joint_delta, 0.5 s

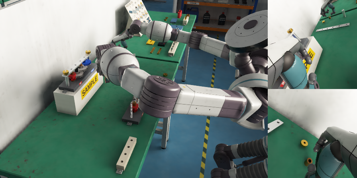R joints 115 46 -67 59 70 -57 8, 1023 -455 33, 9 0 -100, 99 6 9, 24, tips 24 27 133, 25 89 135, 9 54 93. L joints -27 137 66 93 109 -44 0, 848 118 154, 5 -4 -100, -70 71 -7, 16, tips 24 -33 133, 26 -84 135, 9 -54 93. Torso joints 281. Base. Camera 266 1194 877, 30 -78 -55, -93 -36 0

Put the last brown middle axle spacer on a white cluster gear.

R479499503499494519501490t500505500i501490500m500500500 L500500500500500500500500t500500500i500500500m500501499 B500500500
